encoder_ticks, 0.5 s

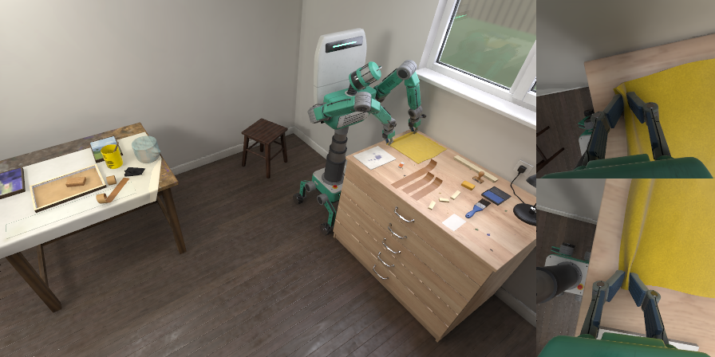R joints 128 -16 57 100 -48 -28 -6, 330 176 916, -2 34 -94, 100 6 1, 6. L joints 148 -7 -23 138 -15 -9 92, 316 456 915, -2 35 -94, 100 5 0, 5. Torso joints 280. Base. Camera 1620 -1611 2310, -65 38 -66, 50 87 1
3501,1870,2700,3189,1501,1726,1977,6,3733,1969,1789,3618,1880,1941,3095,5,280,0,0,2048

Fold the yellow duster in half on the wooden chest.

3502,1909,2737,3157,1528,1650,1932,6,3800,1972,1797,3579,1883,1836,3072,0,280,0,0,2048
